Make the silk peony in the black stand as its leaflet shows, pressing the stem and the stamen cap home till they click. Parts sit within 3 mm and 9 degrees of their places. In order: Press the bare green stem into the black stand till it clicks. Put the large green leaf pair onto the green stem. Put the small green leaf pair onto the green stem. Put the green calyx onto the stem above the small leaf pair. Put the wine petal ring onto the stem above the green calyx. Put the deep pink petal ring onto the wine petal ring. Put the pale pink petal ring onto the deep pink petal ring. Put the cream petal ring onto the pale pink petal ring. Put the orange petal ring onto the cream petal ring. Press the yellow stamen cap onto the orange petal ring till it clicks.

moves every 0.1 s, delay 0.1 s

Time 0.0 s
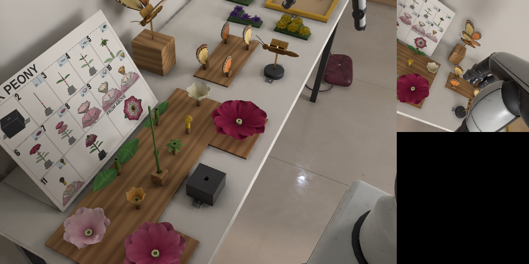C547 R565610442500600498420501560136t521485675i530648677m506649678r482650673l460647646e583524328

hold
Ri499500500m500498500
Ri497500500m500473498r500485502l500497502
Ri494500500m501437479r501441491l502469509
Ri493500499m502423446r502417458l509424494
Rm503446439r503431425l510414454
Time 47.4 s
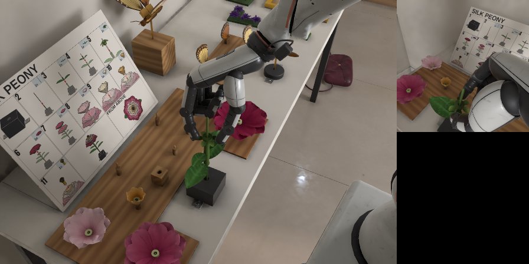C547 R503649388491590457403501524017t521540676i522595677m509562603r486557592l470555583e577525342

Rt500492500m500500502r500500502
hold
hold
hold
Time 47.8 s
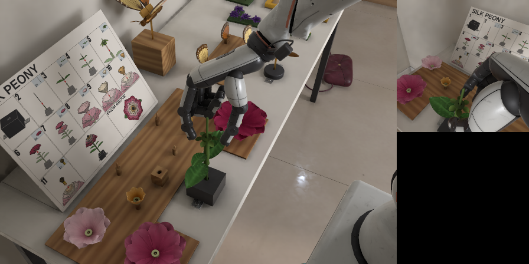C547 R503649388491590457403501524029t521531676i522602678m509562605r486557594l470555585e577525342

hold
R502491504
R504483511
R507482523501499500500
R511487533502498500500
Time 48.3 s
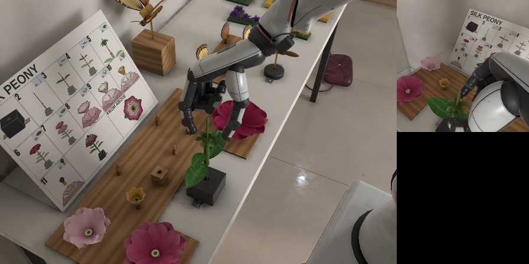C547 R504644392491590458403501523030t521531676i522602678m509562605r486557594l470555585e577525342

R516493541505495500500
R520499544508493499500
R523504544510492499500
R525508542511491500500
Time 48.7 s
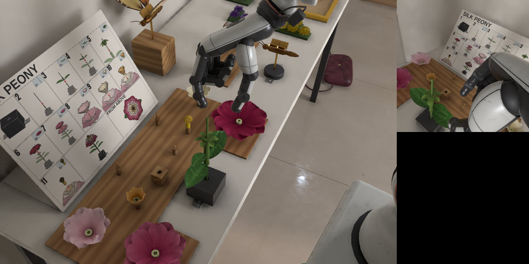C547 R511642410494594466401499516030t521531676i522602678m509562605r486557594l470555585e576527351

R524516540512491500500
R520525537512490499500
R516534530512490499500
R512540521512491499500
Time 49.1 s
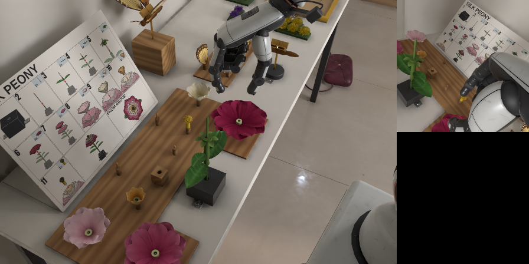C547 R521649427497598480400498503030t521531676i522602678m509562605r486557594l470555585e576530360

R508543514511493500500
R505543510510494500500
R503534506508495500500
R502521503505497500500
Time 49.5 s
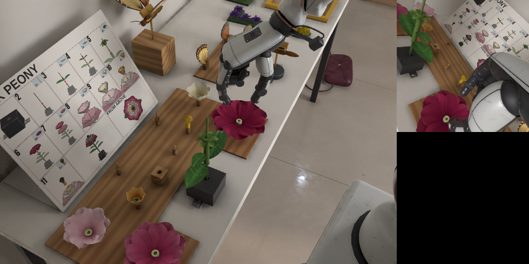C547 R525668435499600494400499491030t521531676i522602678m509562605r486557594l470555585e574535372

R501510500503499500500
hold
hold
hold
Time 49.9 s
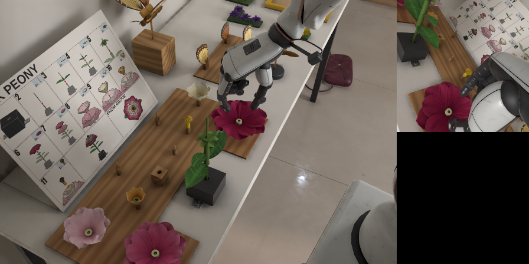C547 R525674437499600498401499488030t521531676i522602678m509562605r486557594l470555585e573537374

hold
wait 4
Rt500497501i500505501m499500502
Rt500478502i500520499m499506516r499500508l500500502
Rt498451496i501552489m497540546r497514539l501499520
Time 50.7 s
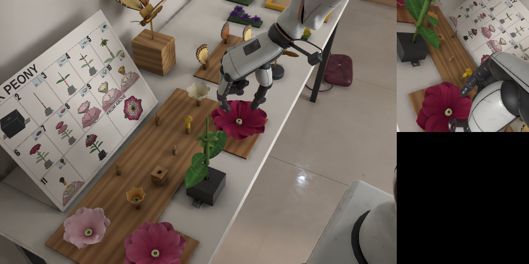C547 R525674437499600499401499488031t521530677i522603678m509562606r486557594l470555585e573537374

Rt499435483i505567476m496586548r493562562l495530557
Rt501442473i508556473m498609523r494617541l488590553
Rt498466478i506529482m500581496r498612506l484620507
Rt501487487i504512490m501539489r503566483l491589474
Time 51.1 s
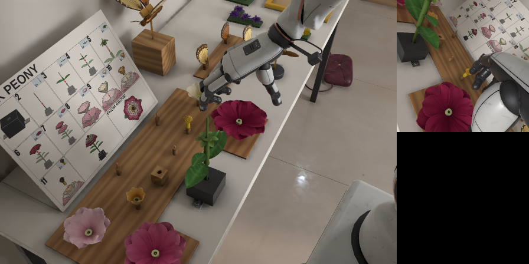C547 R525674437499600498401499488136t521455658i528677653m505662658r479647659l461616650e573537374

Rt501496494m500512494r503520489l498537472
Rt502498497m500504498l501509488
R500502499t500505503i500496505m500496505r500496505l503497503
R500507498m500496506l502496505
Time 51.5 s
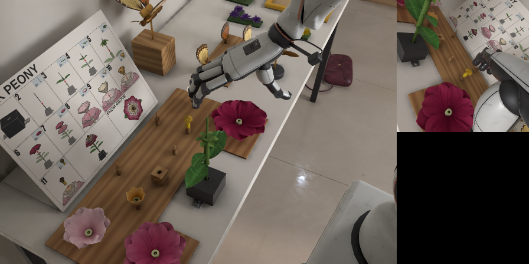C547 R525674437499600499401499488136t521448649i530684647m505685648r482686643l456678618e573537374

R500512498t500509508i500491510m500491509r500490510l502494507
R501513499t500511511i500489512m500489511r500489511l502495506
R501513499t501503504i500499500m500499500r500495505l500499501
R500513499i500498501m500499501r500499501l501498502
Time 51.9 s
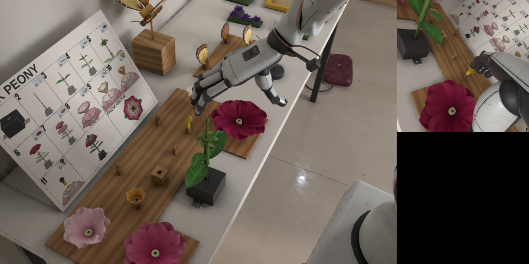C547 R525679436500600498401499488136t521460660i530673660m506673661r482674656l459668629e573539378

R500513499t500504502i500495504m500495504r500495504l501494506
R501512500t500512507i500489510m500488510r500489509l501489510
R502509499t500512508i500488510m500488510r500487510l500488510
Ri500487509m500488509r500487509l500495504
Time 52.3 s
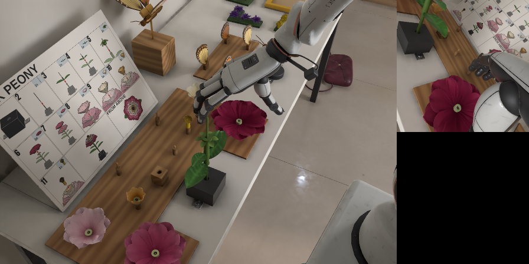C547 R525685436500600498401499488136t522466664i530667665m506667666r482666662l460660636e572542381

Rt500503502i500489507m500490507r500495504l500495504
R500499499t500502501i500495503m500495503r500495503l500496503
Rt500505502i500493504m500493504r500492504l500491506
Rt500509505i500490505m500489504r500487504l500491506
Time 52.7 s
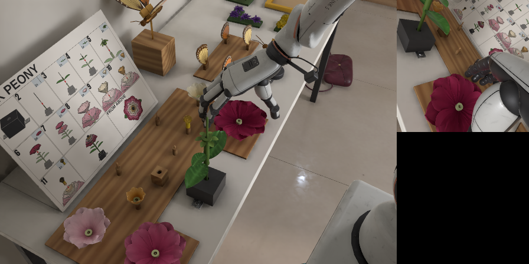C547 R525685436499600499401499488136t522473668i530655673m506656674r482657669l460653642e572542381

Rt500510506i500489505m500488503r500488503
Rt500510506m500496502
Rt500510504i500503499m500499500l500499501
Rt500500499i500502499m500498500l500497502
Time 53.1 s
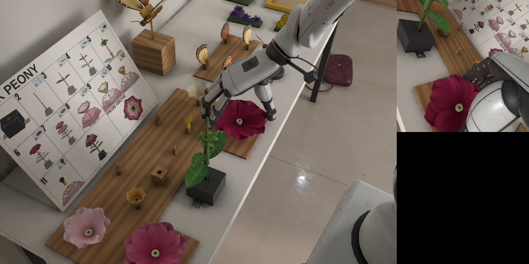C547 R525685436499600498401499488136t521483675i530647677m506647678r482643673l460645647e572542381

Rt500503500i500498501m500496500
Rt500506501i500495502m500495501
Rt500508502
Rt500510504i500492503m500492501r500498500l501499501
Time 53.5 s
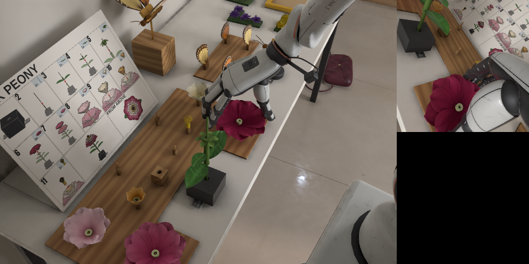C547 R525685436499600498401499488136t521483674i530649677m506645678r482643673l460642649e572542381

Rt500511504r500495500l501497502
Rm500493500
hold
hold
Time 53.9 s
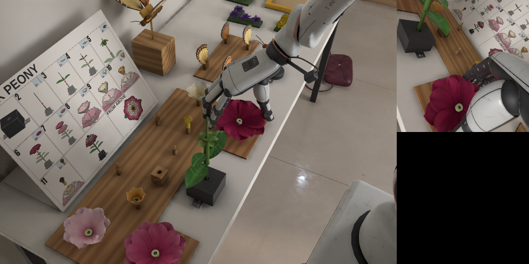C547 R525685436499600499401499488136t522486675i530646678m506642678r483639673l461639650e572542381

hold
R501494500
R500486500
R500476501
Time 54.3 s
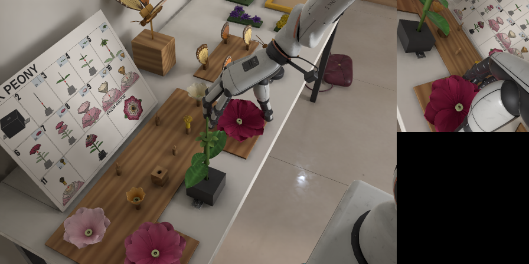C547 R525684436499600498401499488134t522489676i530645678m506641678r483638673l461639650e572541380

R500469499
R500463496t499508502i499493501m500494500r500497500l500498501
R500459493500499499500t499506502i499494501r500496500l500497501
R499452493t500505501i500497500m500496500
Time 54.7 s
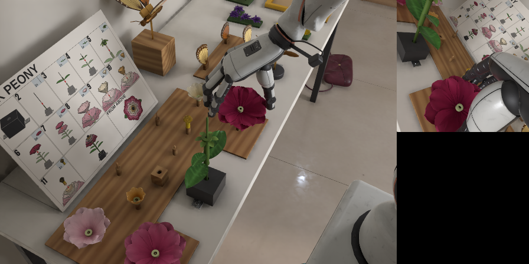C547 R525669436499600499401499488130t521489676i530642678m506639678r483637673l461638651e574534369

R498446494t500504501i500499500m500498500
R497444493t500503501
R494446490
R492447485i500499500
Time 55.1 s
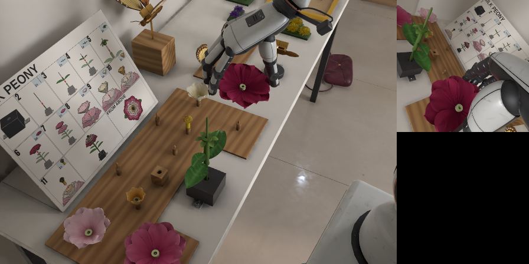C547 R525650433500600500401500487130t521489676i530642678m506638678r483635673l461635651e577529358

R490451479t500502500
R487458470
R483467463t500501500
R479479455m500499500
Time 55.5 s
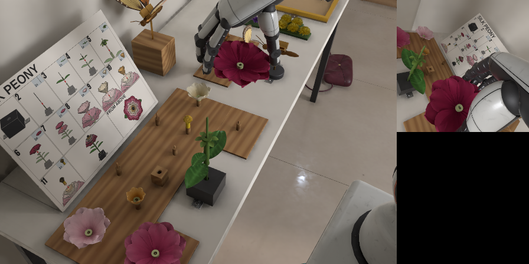C547 R519627422500600500401500487130t521488676i530642678m506638678r483635673l461636651e580524338

R478490452i500501500
R478497449t500501500
R479500450499500501500
R480503455i500499500
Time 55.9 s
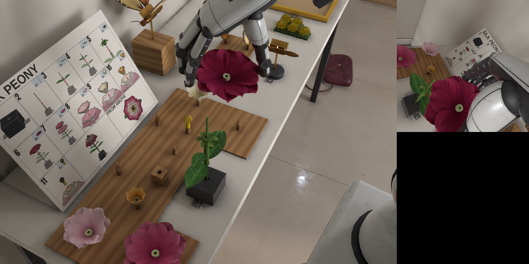C547 R510623402501600500401501487131t521488676i530643678m506638678r483635673l461636651e586524323

R482505461
R487511475
R493514489
R497511497
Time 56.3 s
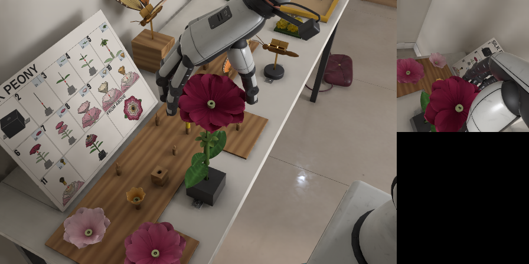C547 R503626388501600500401501488131t521488676i530642678m506637678r483635673l461636651e590524319

hold
hold
R501500500
hold
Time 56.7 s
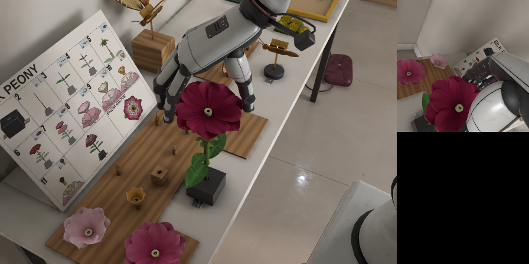C547 R502629387500600499401500487131t521488676i530642678m506637678r483635673l461636651e590524320

hold
hold
R500500501
hold
hold
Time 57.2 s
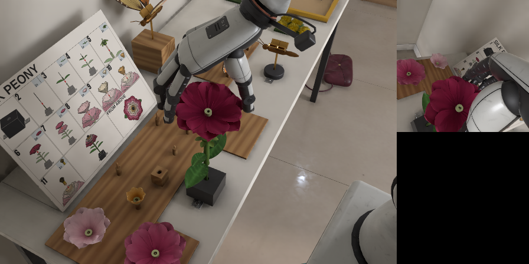C547 R502629387500600499401500487131t521488676i530642678m506637678r483635673l461636651e589524320

hold
R500501499
R499502498
R500503498
R501504499
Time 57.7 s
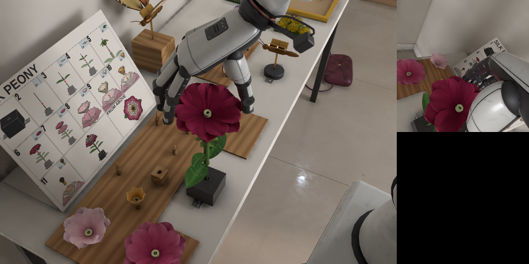C547 R502630387500600499401500487131t521488676i530642678m506637678r483635673l461636651e589524320

R501506500
R501507501
hold
hold
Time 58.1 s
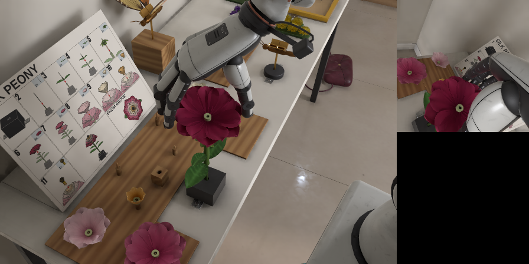C547 R502632387500600499401500487130t521488676i530642678m506637678r483635673l461636651e589524321

R500500500
hold
R500501500
R500507500
R500514500
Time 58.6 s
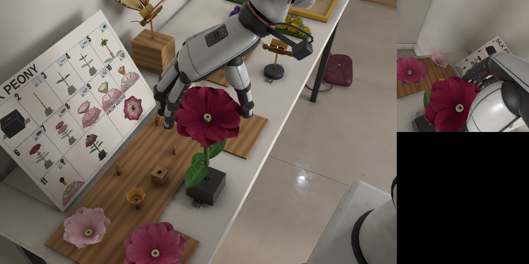C547 R502634387500600499401500487130t521488676i530642678m506637678r483635673l461636651e588524322

R500518500
R501519499
R502519499t500501501
R502517499t500501501l500499501
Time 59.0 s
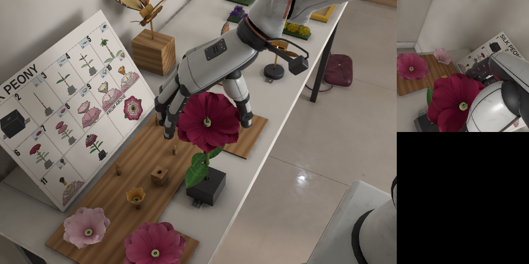C547 R502642387500600499401500487133t521486675i530643677m506637678r483635673l461636651e585524325

R502510500i500499500l500500501
Rt500502500i500499500m500501500r500501500l500501500
Rt500501500i500500501m500502500r500502500
Rt500499500i500499501m500503500r500503500l500503499
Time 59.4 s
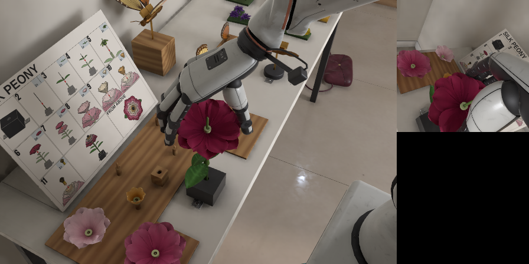C547 R502645387500600499401500487135t520485675i530646677m506638678r483635673l461636652e585524327

Rt501498500i500497502m500503500r500503500l500503499
Rt501496499i500502500m500507500r500507500l500505498
Rt501492496i500508497m500514498r500515498l500509495
Rt501489494i500511494m500515496r500517496l500510495
